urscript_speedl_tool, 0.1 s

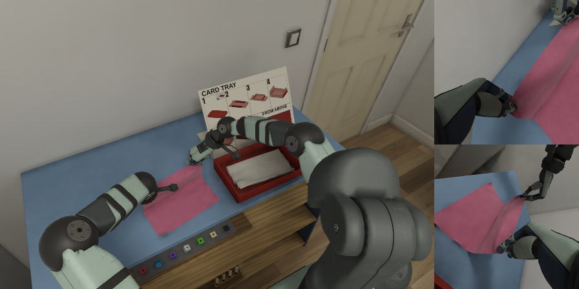R -61 790 695, -8 94 32, -90 7 -42, 0, tips 8 47 101, 17 37 103, 4 59 105, -11 46 102. L -241 790 558, -6 99 10, 51 12 -85, 0, tips 13 -34 105, 19 -43 106, 3 -39 106, -11 -39 102. Base. Camera 911, 0 71 71, 100 0 0

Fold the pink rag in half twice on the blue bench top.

speedl(in_tool([-0.078, 0.032, 0.042, 0.04, -0.02, 0.12]), a=5) # right
rq_move(255) # right
set_thumb([0.000, 0.000, 0.000]) # right
set_index([0.000, 0.000, 0.000]) # right
set_middle([0.000, 0.000, 0.000]) # right
set_ring([0.000, 0.000, 0.000]) # right
speedl(in_tool([-0.009, -0.086, 0.025, -0.12, 0.00, 0.03]), a=5) # left
rq_move(255) # left
set_thumb([0.000, 0.000, 0.000]) # left
set_index([0.000, 0.000, 0.000]) # left
set_middle([0.000, 0.000, 0.000]) # left
set_ring([0.000, 0.000, 0.000]) # left
set_base([0.000, 0.000, 0.00])
